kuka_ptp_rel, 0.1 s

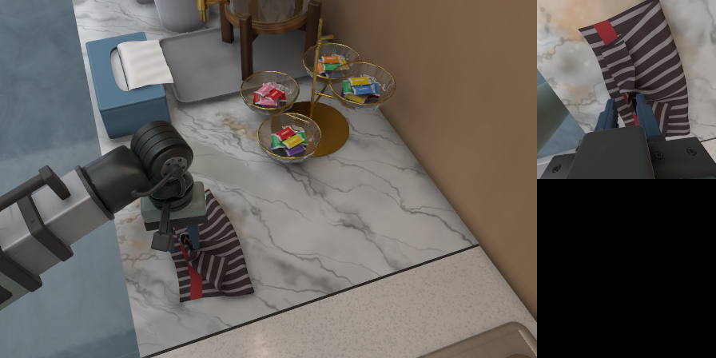R joints -60 100 31 46 0 -101 -65, 337 490 37, 0 0 -100, 82 57 0, 30. Camera 658 142 737, -27 58 -77, 90 43 0

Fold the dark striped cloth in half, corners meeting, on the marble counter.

PTP_REL {A1 0.06, A2 0.71, A3 1.6, A4 1.6, A5 0.01, A6 -0.68, A7 8.47}
GRIP(11.8)
